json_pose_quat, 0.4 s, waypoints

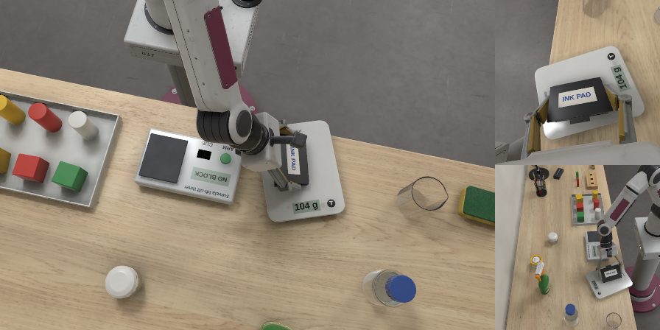R 384 369 35, -13 48 -87, 97 25 0, 109. Camera 658 323 903, -27 -5 -96, -21 98 0
{"arm": {"position": [0.384, 0.369, 0.035], "rotation": [0.204, -0.591, -0.765, -0.158], "gripper": 0.109}}

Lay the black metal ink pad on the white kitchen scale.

{"arm": {"rotation": [0.204, -0.591, -0.765, -0.157], "gripper": 0.124}}
